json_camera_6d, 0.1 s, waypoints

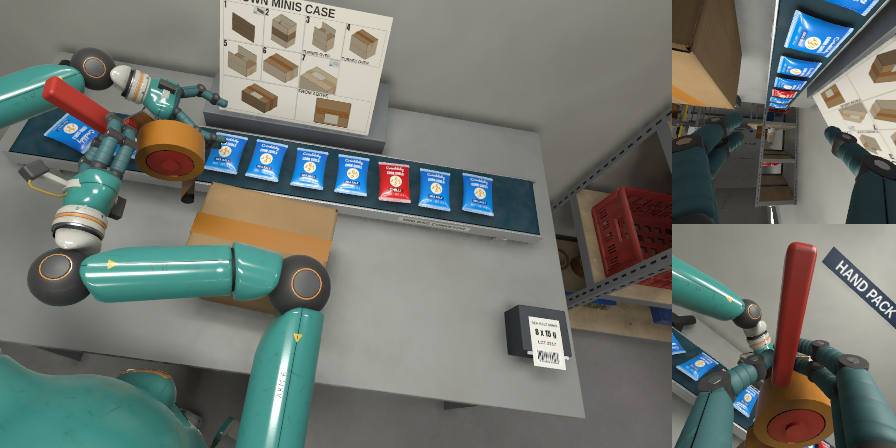R -342 -141 600, -2 -88 47, 82 -29 -49, 16, tips 0 -17 145, 12 18 146, -12 14 145. L -251 -219 842, 78 25 57, -5 -89 46, 90, tips 0 54 146, 12 -53 147, -12 -53 147. Base. Camera 1745, 11 -46 -88
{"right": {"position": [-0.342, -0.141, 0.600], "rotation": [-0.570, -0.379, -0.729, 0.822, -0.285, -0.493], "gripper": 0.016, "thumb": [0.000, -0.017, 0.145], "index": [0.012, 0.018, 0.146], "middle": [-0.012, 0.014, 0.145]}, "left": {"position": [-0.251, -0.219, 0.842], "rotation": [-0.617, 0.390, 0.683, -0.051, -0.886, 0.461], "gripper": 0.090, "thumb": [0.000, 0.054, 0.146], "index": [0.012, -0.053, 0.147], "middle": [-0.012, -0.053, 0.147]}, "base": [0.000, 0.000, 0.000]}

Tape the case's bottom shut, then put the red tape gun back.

{"right": {"position": [-0.342, -0.141, 0.600], "rotation": [-0.578, -0.374, -0.726, 0.816, -0.285, -0.503], "gripper": 0.001, "thumb": [0.000, 0.013, 0.129], "index": [0.012, -0.011, 0.132], "middle": [-0.012, -0.003, 0.138]}, "left": {"position": [-0.250, -0.219, 0.842], "rotation": [-0.624, 0.385, 0.679, -0.044, -0.886, 0.462], "gripper": 0.090, "thumb": [0.000, 0.055, 0.146], "index": [0.012, -0.052, 0.147], "middle": [-0.012, -0.053, 0.146]}, "base": [0.056, -0.080, 0.149]}
